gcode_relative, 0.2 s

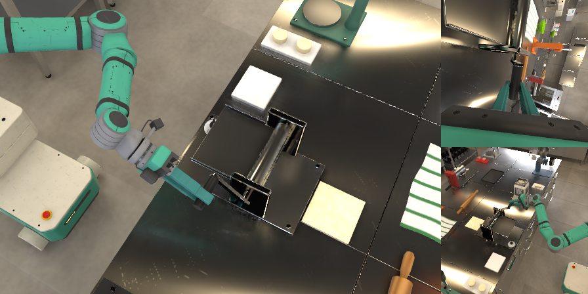R 827 14 203, 88 0 -48, 48 0 88, 26. Camera 1049 -308 1188, -23 42 -88, 88 48 0

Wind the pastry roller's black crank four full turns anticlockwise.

G91 G1 X-15.3 Y0.0 Z-35.6 A0.0 B0.0 C0.2 S17.8
